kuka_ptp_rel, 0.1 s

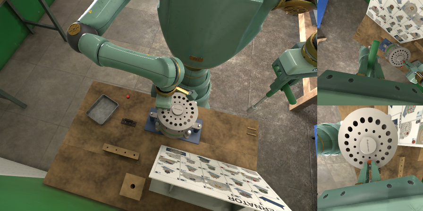R joints 79 27 -82 111 -143 117 126, 402 -74 968, 0 0 -100, 99 13 0, 9. L joints 148 50 -122 124 153 -99 117, 360 219 1171, 0 0 -100, 39 -92 0, 14. Torso joints 356. Base. Camera 675 -20 1574, -40 -11 -91, -28 96 0

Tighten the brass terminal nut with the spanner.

R: PTP_REL {A1 -0.73, A2 -0.17, A3 0.83, A4 -0.10, A5 -1.15, A6 1.10, A7 4.94}
R: GRIP(0.0)
L: GRIP(0.0)
